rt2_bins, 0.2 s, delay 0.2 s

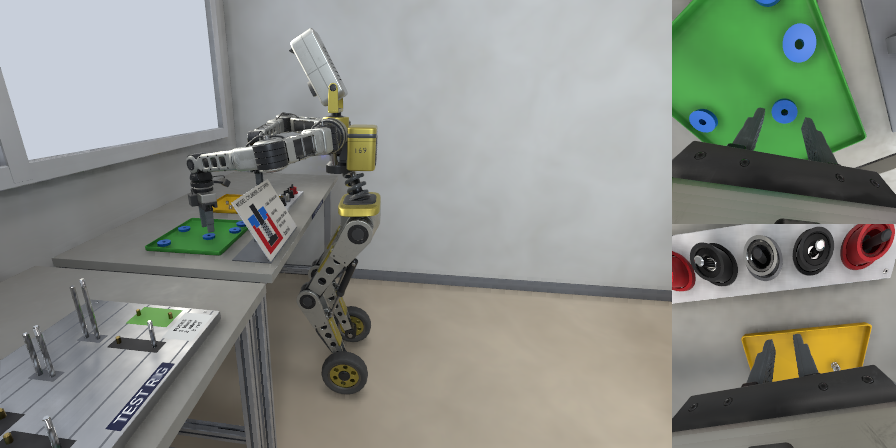R 382 -27 82, -1 -1 -100, -11 99 0, 26. L 415 400 49, 0 0 -100, -70 71 0, 52. Base. Camera -151 1414 449, 12 -93 -34, -99 -13 0

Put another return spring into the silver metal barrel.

0 135 134 119 128 129 130 194 128 128 128 128 128 128 134 128 128 128
